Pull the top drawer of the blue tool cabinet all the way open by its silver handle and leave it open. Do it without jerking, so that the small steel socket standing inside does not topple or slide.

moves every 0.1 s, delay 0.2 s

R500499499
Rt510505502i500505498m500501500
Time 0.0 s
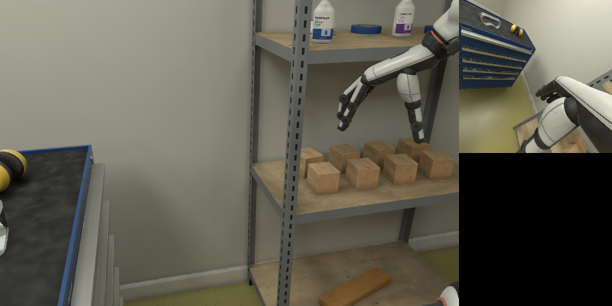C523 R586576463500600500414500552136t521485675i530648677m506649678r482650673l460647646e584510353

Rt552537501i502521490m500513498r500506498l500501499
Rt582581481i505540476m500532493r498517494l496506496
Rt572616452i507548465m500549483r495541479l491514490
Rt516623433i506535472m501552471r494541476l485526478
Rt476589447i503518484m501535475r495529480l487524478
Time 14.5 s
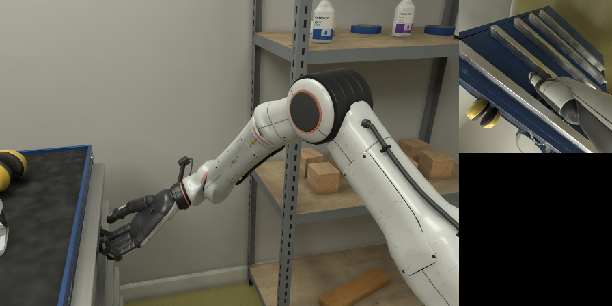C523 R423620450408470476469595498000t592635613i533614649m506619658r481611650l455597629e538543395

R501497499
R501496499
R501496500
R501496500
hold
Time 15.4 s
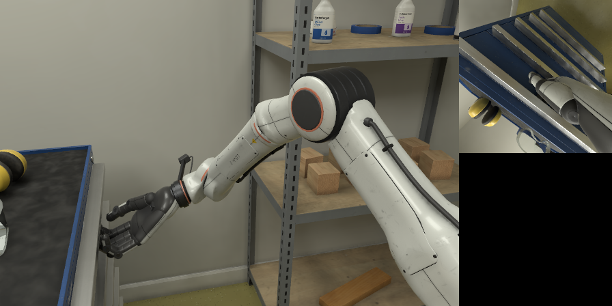C523 R423619450408470476469595498000t592635613i533614649m506619658r481611650l455597629e538542394

R501496500
R500496499
R500495499
R500495499
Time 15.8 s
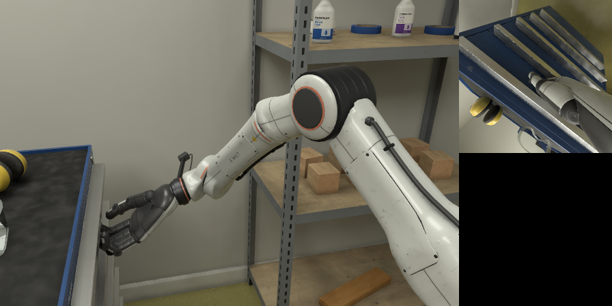C523 R423617450408470476469595498000t592635613i533614649m506619658r481611650l455597629e539541394

R500496499
R500497499m501500500
R501496500
R501496500
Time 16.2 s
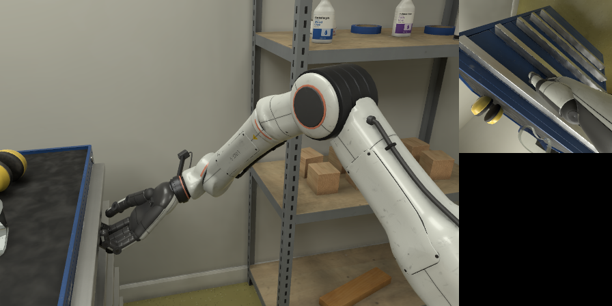C523 R422616450408470476470595498000t592635613i533614649m506619658r481611650l455597629e539541393

R501497499
R501498499
R501497499
Ri499500500m499500500
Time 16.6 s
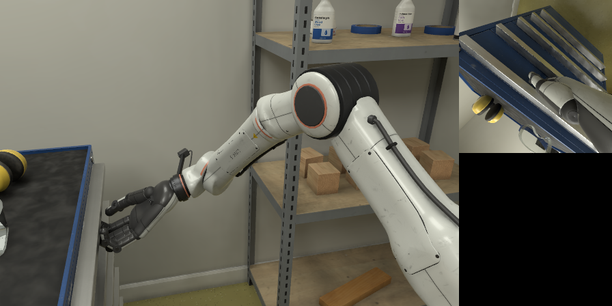C523 R422615450408470476469595498000t592635613i533614649m507620658r481611650l455597629e539540393

hold
R501498499
hold
hold
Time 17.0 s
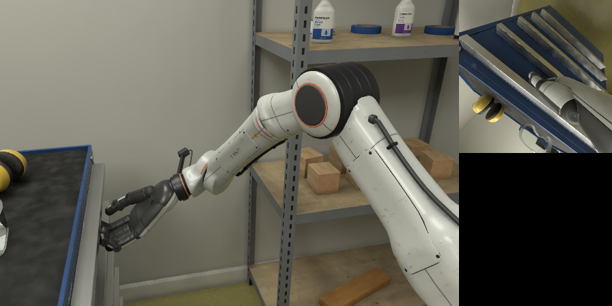C523 R423614450408470476469595498000t592635613i532614649m506620658r481611650l455597629e539540393

hold
R501499499i501500500
hold
hold
hold
Rm501500500
R502499500
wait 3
R502500500i499500499
R503500500500500500500
hold
R503500500i500499499
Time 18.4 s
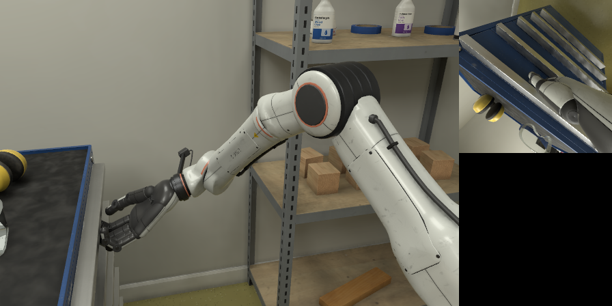C523 R423614450408469476469595498000t592635613i533614649m507620658r481611650l455597629e540540393

R504500500r501500500
hold
R505500501
R505500501
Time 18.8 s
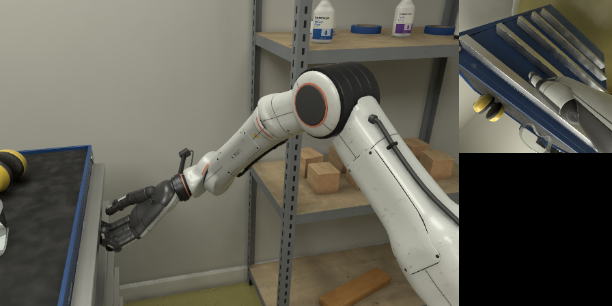C523 R423614450408469476468595498000t592635613i533615649m507620658r481611650l455597629e540540393

R506500501
R506500501r500499500
R506500501
R506500501i500498499r499499499
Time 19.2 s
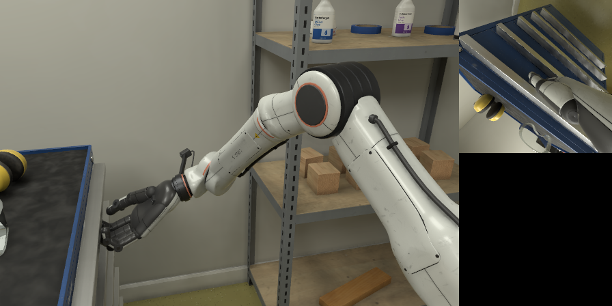C523 R424614450408468476468595498000t592635613i533615649m507620658r482612651l455597629e540540393

R507500501
R508500502i500497499
R508501502r500498499
R508501501
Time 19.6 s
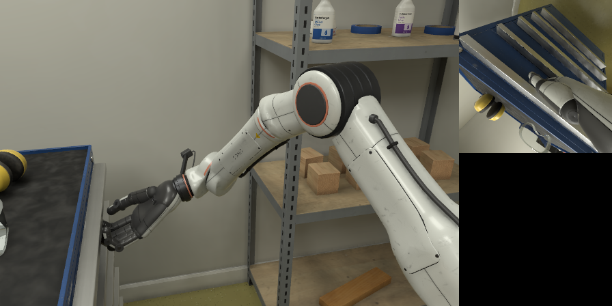C523 R424614450408468476467594498000t592635613i533615649m507620658r481612650l455597629e540540393

R507500501
R507499501
R507499501
R506499501
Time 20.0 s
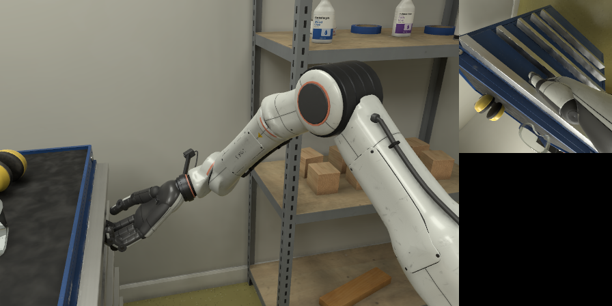C523 R426614450408468477468595498000t592635613i533614649m507620658r481611650l455597629e541539393

R506499500
R506499500
R506499501
R506499501
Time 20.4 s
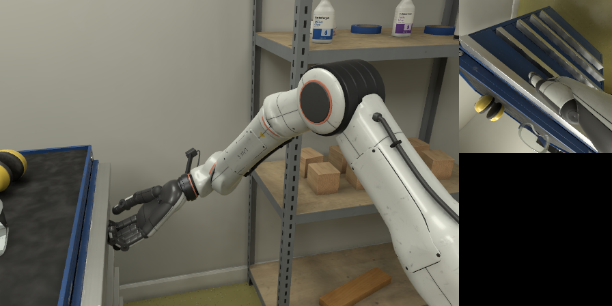C523 R427614451408468477468595498000t592635613i533614649m507620658r481611650l455597629e542539393

R506499501
hold
R505499501
R505499501r500500499
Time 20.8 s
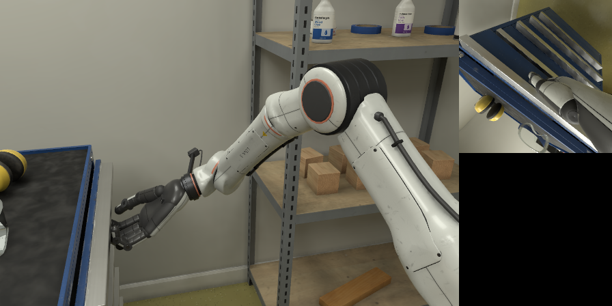C523 R429614451408469477468595498000t592635613i533614649m507620658r481611650l455597629e542539394

R505499501r500501500
R505499501
R505499501
R505499501
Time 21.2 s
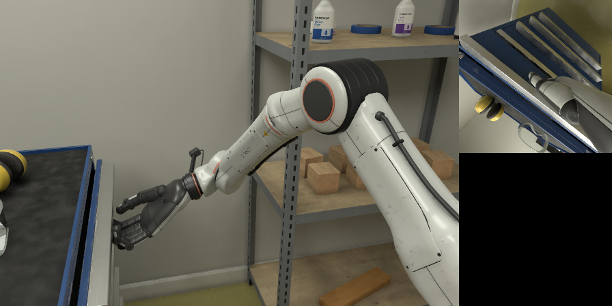C523 R429614451408469477468595498000t592635613i533614649m507620658r481611650l455597629e543539394

R505499500r500499500
R505499500i500499499
R505499501
R505499501
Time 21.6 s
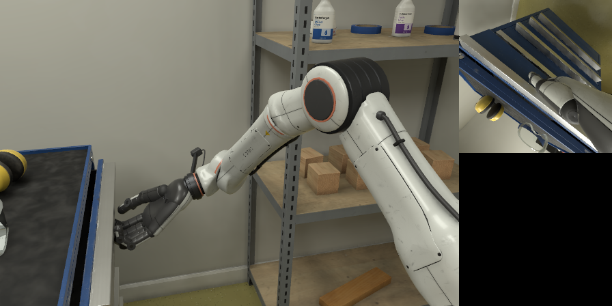C523 R430614451408469476468595498000t592635613i533614649m507620658r481611650l455597629e543538394

R505499501
R505499500
R505500500
R505500500
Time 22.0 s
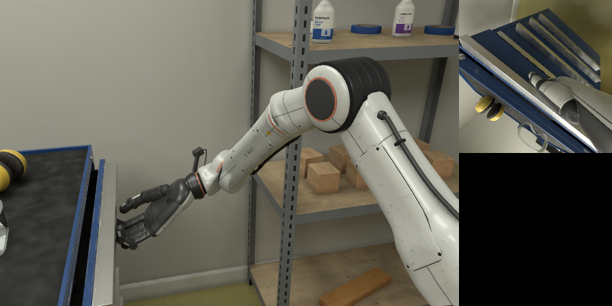C523 R431614452408469476468595498000t592635613i533614649m507620658r481611650l455597629e543538394

hold
R504499500
Ri499499500
R504500500
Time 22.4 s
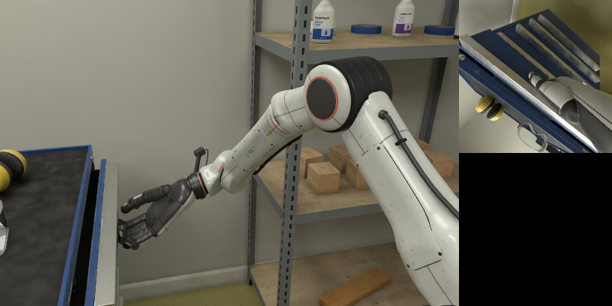C523 R432614452408469476468595498000t592635613i533614649m507620658r481611650l455597629e544538394

R504500500
hold
R503500500i500498499
R503500500
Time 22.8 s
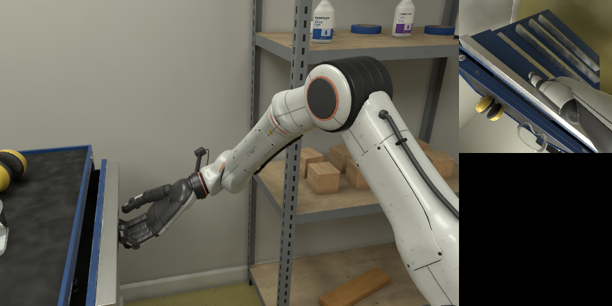C523 R433614452408469476468595498000t592635613i532614649m507620658r481611650l455597629e544538394

hold
R504500500
hold
Rr500500499
hold
Ri500499499
Rr500501500
hold
Ri501499500
hold
R504500500
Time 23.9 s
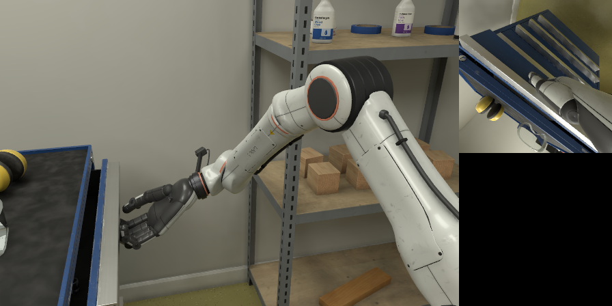C523 R433614452408469476468595498000t592635613i533614649m507620658r481612650l455597629e544538394

R505500501
R505499501
R506499501i499499499r500499500
R506499501
R507499501i499499499
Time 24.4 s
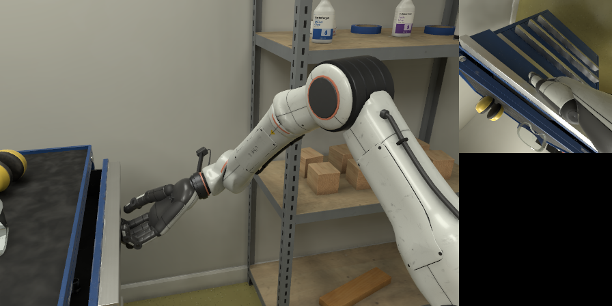C523 R434614452408469477468595498000t592635613i533614649m507620658r481612650l455597629e545538394

R508499501
R508499501
R508499501i500499499
R508498501
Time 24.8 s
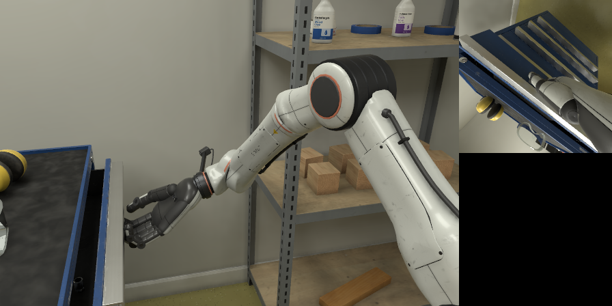C523 R436614453408469477468595498000t592635613i533614649m507620658r481612650l455597629e545537394

R508498501
R508499501r501499500
R508499501
R508499501r500498500
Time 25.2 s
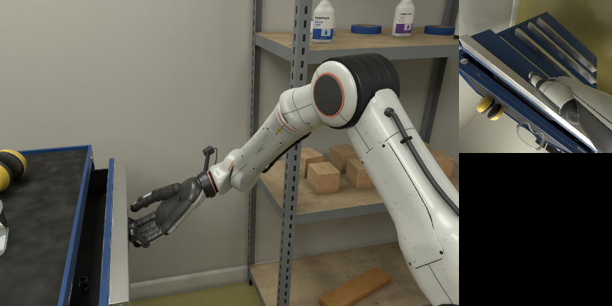C523 R438614453408469476468595498000t592635613i533615649m507620658r481612650l455597629e547537394

R508499501
R508498501i500498499
R508498501r500499499
R508499501
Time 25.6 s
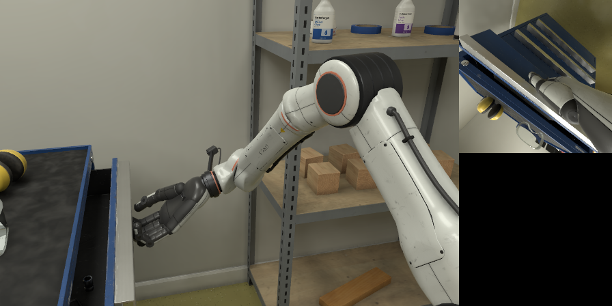C523 R441614454408469476468595498000t592635613i533615649m507620658r481611651l455597629e548536394

R508499501
R508498501
R508498501
R508498501i499498500
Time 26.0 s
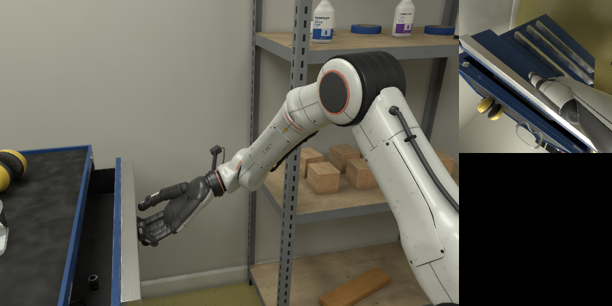C523 R443614454408469476468595498000t592635613i533615649m507620658r481611650l455597629e549536395

R508499501
R508499501i499497500r500499500
R508499501i500497499
R508499501
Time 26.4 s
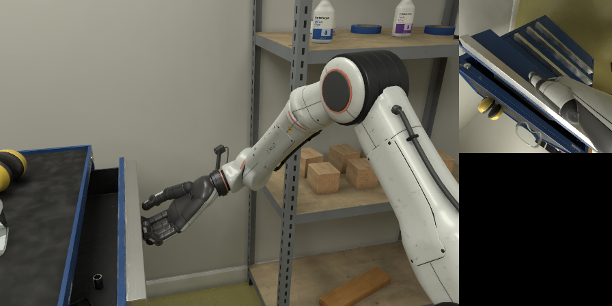C523 R445614455408469477468595498000t592635613i532614649m507620658r481611650l455597629e550536395

R508500501
R508500501
R508500501
R508500501
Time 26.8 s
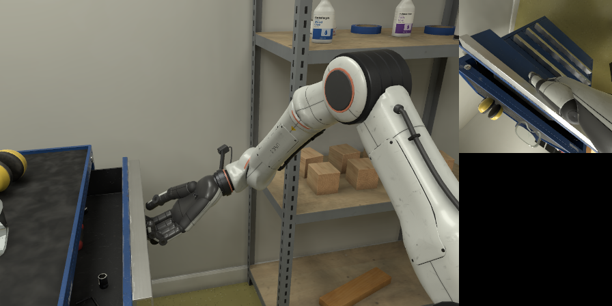C523 R448614455408469476468595498000t592635613i533614649m507620658r481611650l455597629e551536395

R509500501i500499499r499500500
R509499501
R508499501r500501499
R508500500
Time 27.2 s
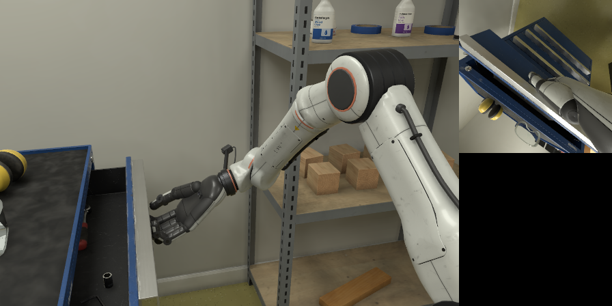C523 R451614456408469477468595498000t592635613i533613649m507620658r481611650l455597629e552535395

R508500500
R508500501
R508500501i500500499
R509500500
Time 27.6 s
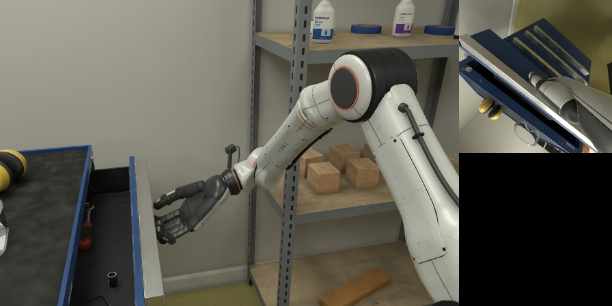C523 R452614456408469476468595498000t592635613i533613649m507620658r481612650l455597629e553535396

R509500500r500500501
R508500501
R508500501i500499500
R508500501
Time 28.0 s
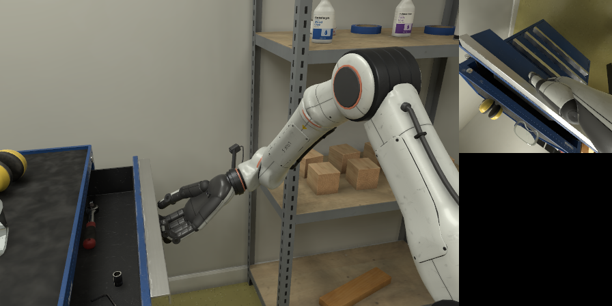C523 R455614457408469476468595498000t592635613i533614649m507620658r481612650l455597629e554535396

R508500501i500499500
R508500501
R509500501i499500499r500499499
R509500501
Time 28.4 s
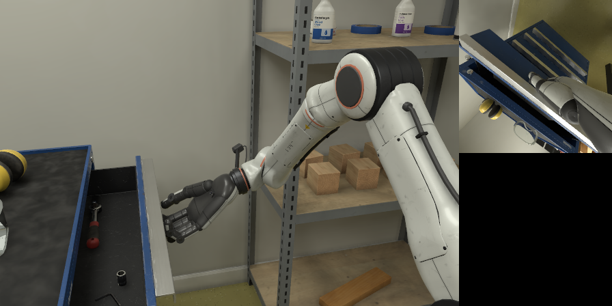C523 R457614457408469476468595498000t592635613i533614649m507620658r481612651l455597629e555535396

R508500501
R508500501
R508500501
R508500501
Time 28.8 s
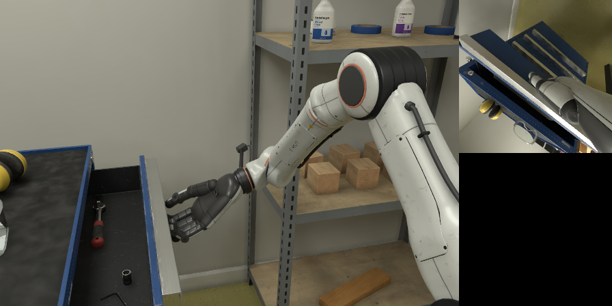C523 R460614458408469476468595498000t592635613i532614649m507620658r481611650l455597629e556535396

R508500501i500500499
R509500501
R509500501
R508500501
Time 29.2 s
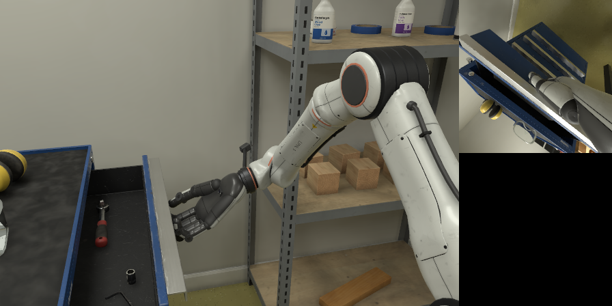C523 R462614459408469476468595498000t592635613i532614649m507620658r481611650l455597629e557534397

R508500501i501499500
R508500501
R509500501
R509500501
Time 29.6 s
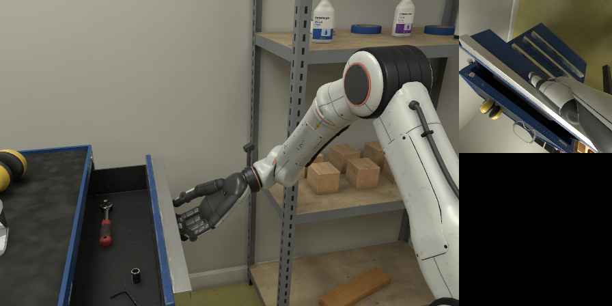C523 R464614459408469476468595498000t592635613i533614649m507620658r481611650l455597629e558534397

R510500501
R509500501
R509500501i499500499
R509500501
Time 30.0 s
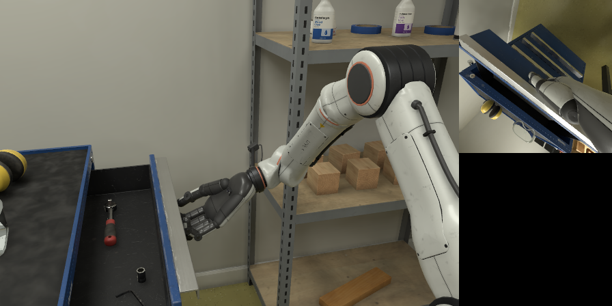C523 R467614460408469477468595498000t592635613i533614649m507620658r481611650l455597629e560534397

R509500501
R509500501
R508500501
R508500501
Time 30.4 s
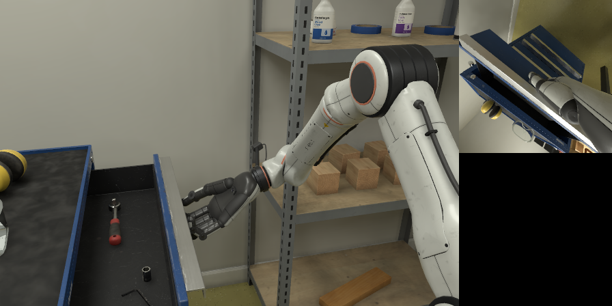C523 R470614461408469476468595498000t592635613i533614649m507620658r481611650l455597629e561534397

R508500501
R508500501i500499499r500499500
R508500501
R508500502
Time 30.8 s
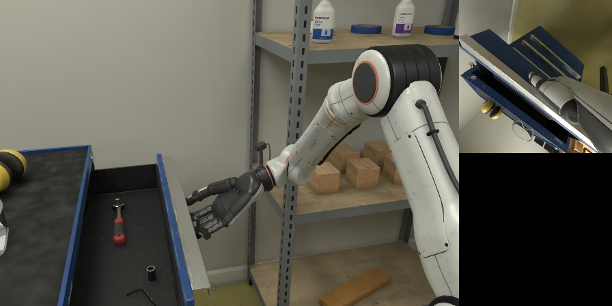C523 R472614461408469477468595498000t592635613i533614649m507620658r481611650l455597629e562534398

R508499502
R508499501
R508499501
R508500501
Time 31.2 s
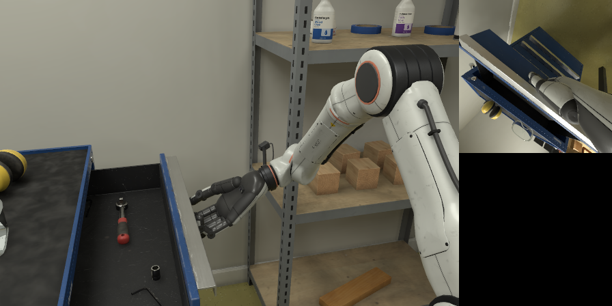C523 R475614462408469477468595498000t592635613i533614649m507620658r481611650l455597629e563534398

R508500501
R508500501
R509500502
R509500502
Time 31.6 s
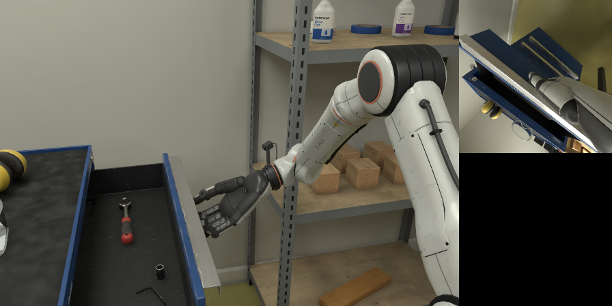C523 R477614462408469477468595498000t592635613i533614649m507620658r481611650l455597629e564534398

R509500501
R508500501
R508500501i501499500
R508500501
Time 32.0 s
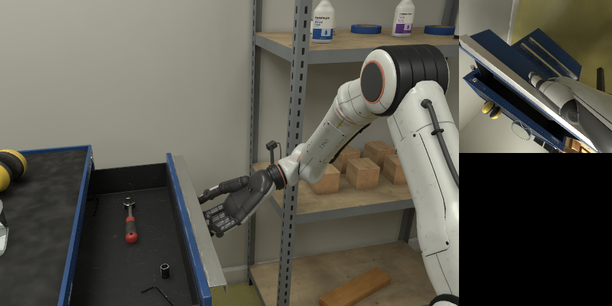C523 R480614463408469477468595498000t592635613i533614649m507620658r481611650l455597629e565534398

R508500501
R509500501r499500500
R509500501i500500499
R509501500
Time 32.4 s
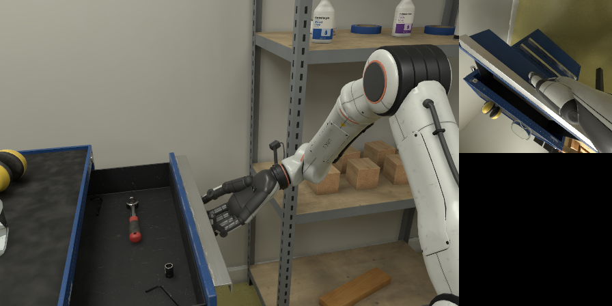C523 R482614464408469477468595498000t592635613i533614649m507620658r481611650l455597629e566534399

R508501500
R508500501r501501500
R508500501i499500499
R508501501
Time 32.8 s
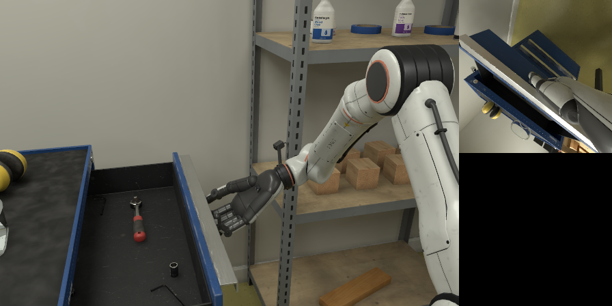C523 R485614464408469477468595498000t592635613i533614649m507620658r480611650l455597629e568534399

R508501501
R509500501
R509500501r500500499
R508500501
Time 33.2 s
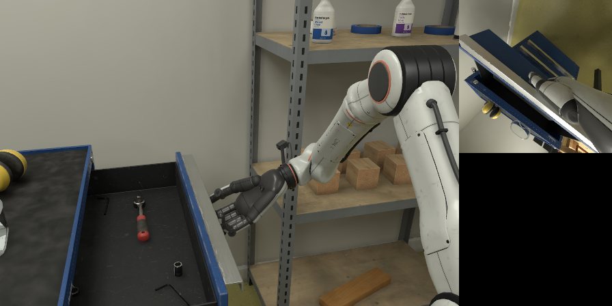C523 R487615465408469476468595498000t592635613i533614649m507620658r481612651l455597629e568534399

R508500501r500499499
R508500501
R508501501
R508500501
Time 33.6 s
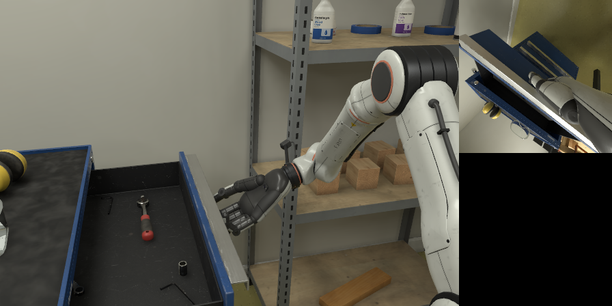C523 R490615465408469476468595498000t592635613i532614649m507620658r481611650l455597629e570535400

R509500501
R509500501
R509500501
R508500500
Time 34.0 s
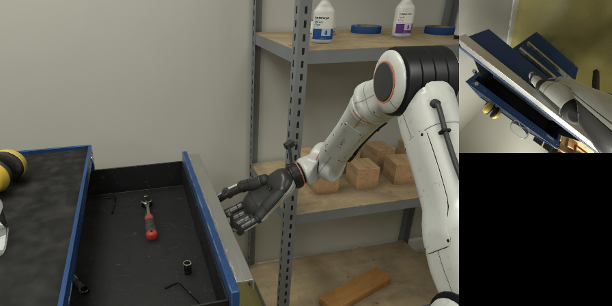C523 R492615466408469477468595498000t592635613i532614649m507620658r481611650l455597629e571535400

R508500500i501500499
R508500501r500499500
R508500501
R508500501
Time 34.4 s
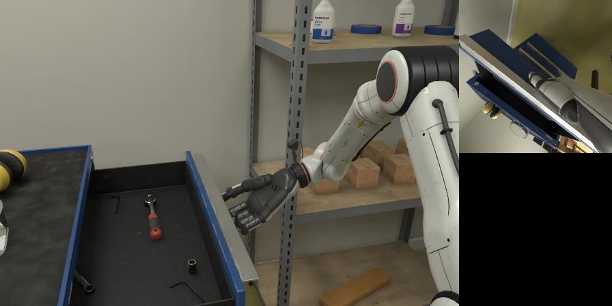C523 R494615466408469476468595498000t592635613i533614649m507620658r481611650l455597629e572535400

R508500501
R508500501i500499500
R508500501r499500500
R508500501i499499500
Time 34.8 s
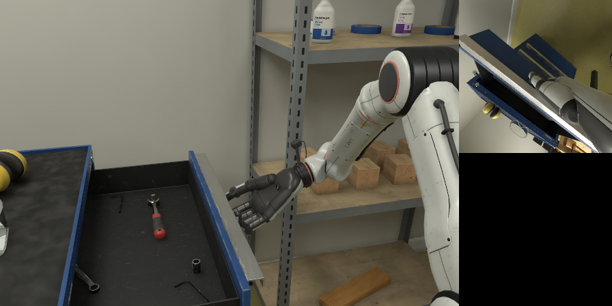C523 R497615467408469477468595498000t592635613i533614649m507620658r481611650l455597629e573535401

R508499501
R508499501
R508500501
R509500501r501500500
